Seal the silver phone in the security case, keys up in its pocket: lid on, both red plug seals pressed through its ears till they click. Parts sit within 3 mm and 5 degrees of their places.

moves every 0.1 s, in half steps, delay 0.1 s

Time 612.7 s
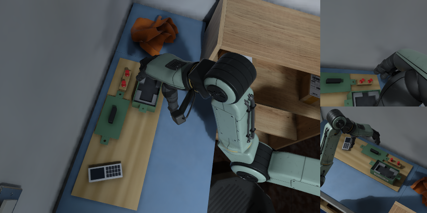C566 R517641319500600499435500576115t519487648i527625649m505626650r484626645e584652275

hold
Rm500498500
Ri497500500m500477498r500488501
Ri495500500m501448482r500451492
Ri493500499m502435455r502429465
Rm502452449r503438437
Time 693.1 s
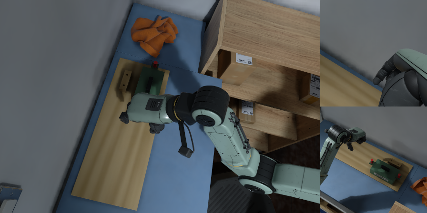C566 R506664303494600503405494531042t519514649i519598650m508552589r487549580e596666268

hold
hold
hold
hold
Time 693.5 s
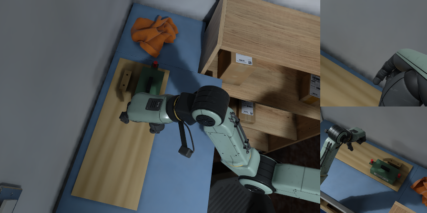C566 R506664303494600503405494531042t519514649i519598650m508552589r487549580e596666268

done
